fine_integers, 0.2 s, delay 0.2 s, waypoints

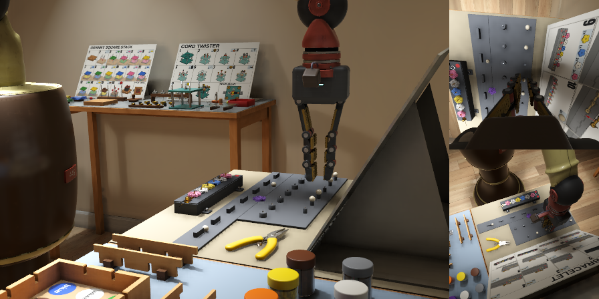R 718 -146 58, 0 0 -100, 97 -23 0, 15. Camera 636 -1063 287, -9 97 -21, 100 9 -2
71766,-14579,5791,24632,19484,-14,1499

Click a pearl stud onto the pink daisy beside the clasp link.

71679,-14499,5243,24536,19591,-3,1500
